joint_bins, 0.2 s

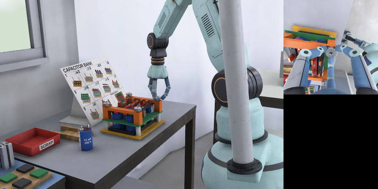R joints 30 14 115 6 45 167, 359 -208 131, 1 0 -100, -93 37 -1, 27, tips 0 -21 147, 19 10 148, -18 11 147. Torso joints 270. Base. Camera -218 948 493, 48 -84 -26, -87 -49 -2

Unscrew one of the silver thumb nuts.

128 128 128 128 128 128 21 128 127 128 125 127 128 127 128 128 128 128 128 128
